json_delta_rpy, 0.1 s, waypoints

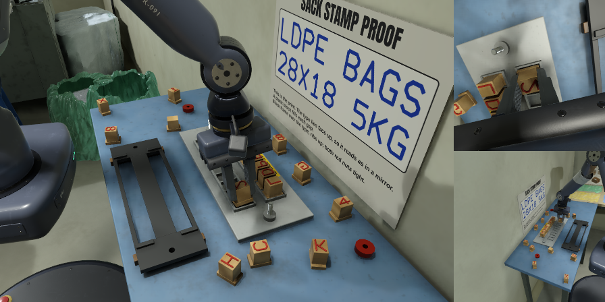R 493 -107 47, 10 -10 -99, -98 -21 -8, 25. Camera 387 -552 460, 15 80 -59, 98 -18 -1

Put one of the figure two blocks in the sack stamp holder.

{"arm": {"position": {"x": 0.9, "y": 0.8, "z": 4.4}, "rotation": {"roll": -2.2, "pitch": -2.0, "yaw": 0.0}, "grip": 0.13}}
